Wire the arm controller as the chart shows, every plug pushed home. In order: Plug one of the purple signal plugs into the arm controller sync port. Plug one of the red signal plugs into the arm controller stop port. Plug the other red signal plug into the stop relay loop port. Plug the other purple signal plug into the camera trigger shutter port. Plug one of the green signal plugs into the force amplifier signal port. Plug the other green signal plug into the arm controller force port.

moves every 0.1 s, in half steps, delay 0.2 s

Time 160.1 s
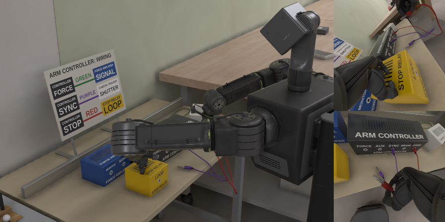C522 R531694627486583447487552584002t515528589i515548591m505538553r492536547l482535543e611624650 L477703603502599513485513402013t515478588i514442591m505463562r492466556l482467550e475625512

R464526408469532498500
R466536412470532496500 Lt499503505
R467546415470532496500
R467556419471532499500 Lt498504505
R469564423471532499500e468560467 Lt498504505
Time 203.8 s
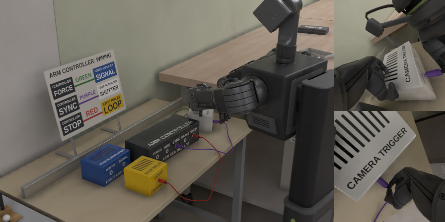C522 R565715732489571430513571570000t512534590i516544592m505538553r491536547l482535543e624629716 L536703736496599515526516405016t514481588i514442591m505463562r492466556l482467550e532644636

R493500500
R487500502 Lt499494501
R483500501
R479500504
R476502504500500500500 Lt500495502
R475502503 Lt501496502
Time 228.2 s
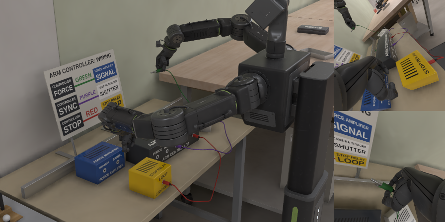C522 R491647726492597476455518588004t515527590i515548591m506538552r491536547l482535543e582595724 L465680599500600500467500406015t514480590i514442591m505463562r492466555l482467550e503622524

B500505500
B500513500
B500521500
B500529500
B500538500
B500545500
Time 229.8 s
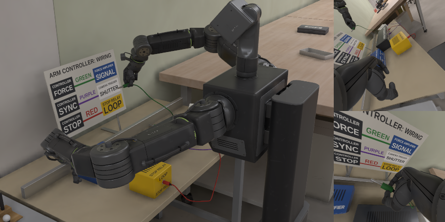C522 R457647673492597476456518588004t515527590i515548591m506538552r491536547l482535543e548595672 L430680546500600500467500406015t514480590i514442591m505463562r492466555l482467550e468622471

B500538500
B500531500
B500522500
B500513500
hold
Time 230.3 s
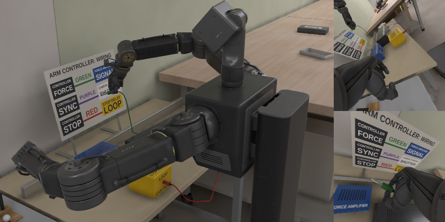C522 R444647654492597476456518588004t515527590i515548591m506538552r491536547l482535543e535595653 L417680527500600500466500406015t514480590i514442591m505463562r492466555l482467550e455622452

hold
hold
hold
hold
hold
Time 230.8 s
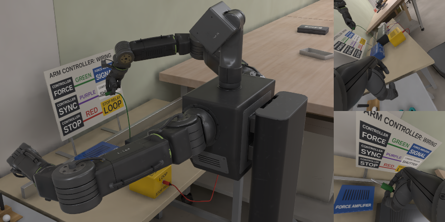C522 R443647652492597475456519588004t515527590i515548591m506538552r491536547l482535543e534595650 L416680526500600500466500406015t514480590i514442591m505463562r492466555l482467550e453622450

hold
hold
R506500501 L504498505
R510510494496506500500 L505502519500496500500
R516524484494514499500 L506506541502492501500
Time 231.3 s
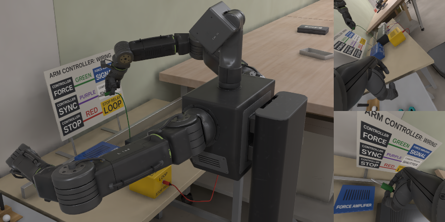C522 R443647651492597476456518588004t515527590i515548591m506538552r491536547l482535543e533595650 L416680525500600500467500406015t514480590i514442591m505463562r492466555l482467550e453622449

R526542476489524496500 L510510569503488499500
R533554468485532494500e497508501 L512514593504484500500
R539564465482536494500e497500498 L513516610504482500500
R541570462481538493500t501507497i501493497e498502499 L515518619506480501500
R543570458481540493500t501509496i502492496 L516518621506478501500
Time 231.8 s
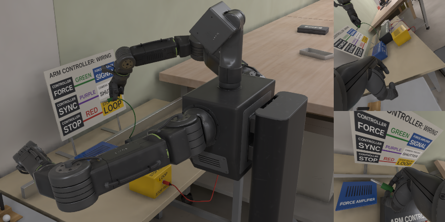C522 R446653647490595471468525591004t515527590i515548591m506538552r491536547l482535543e534596650 L417682536501600501473501404015t514480590i514442591m505463562r492466555l482467550e450624454

R543570458479540492500t501510496i502491495 L517520624506478501500
R545572459479540492500t501512495i502489494 L517520624506478501500
R545572459481540493500t502513494i502488493 L517520624506478501500e467514594
R543572458481540493500t502511495i501489493 L515518623506478501500e471510599
R543570458481540493500t502509496i501490494 L515518623508478502500e476510602
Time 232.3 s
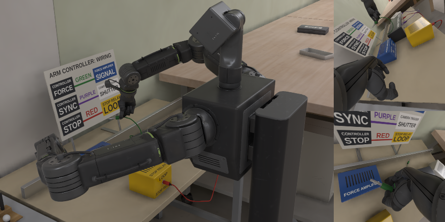C522 R455669638484590461498540592003t515528590i517548592m506538552r491536547l482535543e534599651 L419687563500600504489504401015t514480590i514442591m505463562r492466555l482467550e441628471

R543570458478540494500t501508497i502492496 L515518623508478502500e482512608
R543570458480540495500t501506497i501493496 L515520623506478501500
R541566459481538493500t501508496i500492495 L515520623506478501500
R539560463482534494500t501506498i500494497 L515520623506478501500
R530548469487526495500i500494497 L516520621506478501500
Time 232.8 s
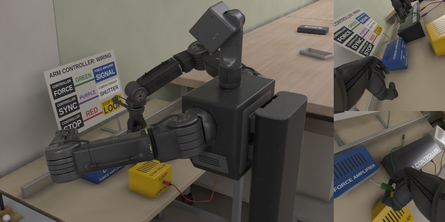C522 R464686628474585454528553580003t515527590i517548592m506538552r491536547l482535543e534607653 L422692591499600508506508400015t514480590i514442591m505463562r492466555l482467550e437630493

R522534478490520497500 L515518619505478503500
R514518488 L513516608505480503500
L511518591505482503500
R504500498 L508520565505488503500
L506520541503492502500
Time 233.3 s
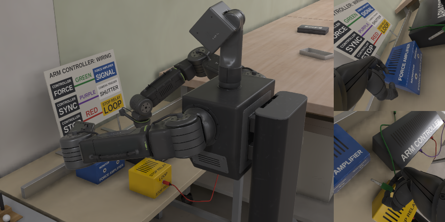C522 R469696622467581451545559568004t515527590i515548591m506538552r491536547l482535543e535613654 L425696618498599511521511403015t514480590i514442591m505463562r492466555l482467550e440636519

L502524520
L502526508e513512522
L502528501502498501500e510510515
L503526499
L502520497
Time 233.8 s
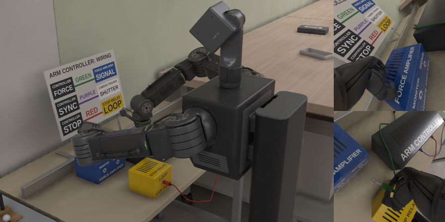C522 R470696622467581451545559567004t515527590i515548591m506538552r491536547l482535543e535613654 L426702628497599513527513405015t514480590i514442591m505463562r492466555l482467550e445640529

hold
Lt501501503
Lt502502503
Lt502502504
hold
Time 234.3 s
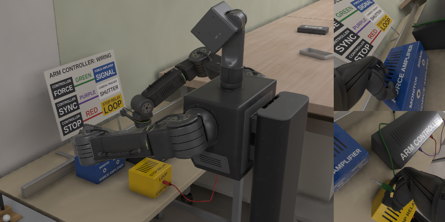C522 R470696621467581451545559568004t515527590i515548591m506538552r491536547l482535543e535614654 L427703628496599513528514405013t513478588i514442591m505463562r492466555l482467550e446641530

hold
R497502501 Lt502503504
R496502502 Lt502503505
hold
Lt502504505
Lt502504505
Lt503504505
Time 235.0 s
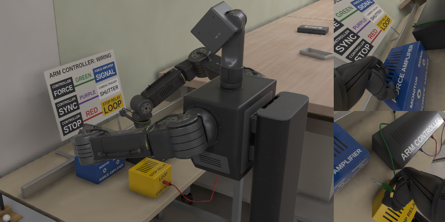C522 R469696622467581451545559568004t515527590i515548591m506538552r491536547l482535543e534614654 L426703628496599513528514405014t514478589i514442591m505463562r492466555l482467550e446640530

Lt503504506
R495504504501502503500 Lt503505506
R488512509503506507500
R479524515506512510500
R469536521510518515500
R466544522511518516500t500508497
R469550521510518515500t501509496i502492496
R476550516507512511500t501511495i502491495e491546492
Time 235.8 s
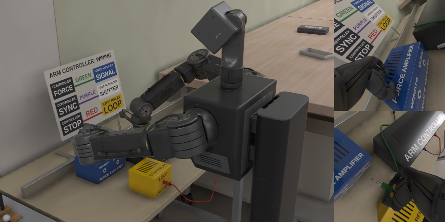C522 R466700624460581456546559567004t515527590i515548591m506538552r491536547l482535543e533616653 L426703628496599513528514405014t514479590i514442591m505463562r492466555l482467550e446640530

R484552511505508508500t501512494i502489494e499552495
R490550508t501513493i501488493e495544492
R495546504t501515492i502485491 Lt503506504
R496534502501502503500
R499518502t501513494i502487492
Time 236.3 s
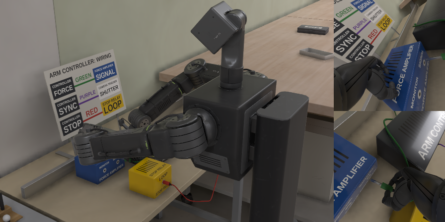C522 R460711628451579464547559566003t515528590i516548591m506538552r491536547l482535543e531626651 L426703628496599513528514405014t514479590i514442591m505463562r492466555l482467550e446640530

Rt501508497i501491495
Rt501506498i501493497
hold
R500500500t501507497
R501500503499498497500t501508497i501492496
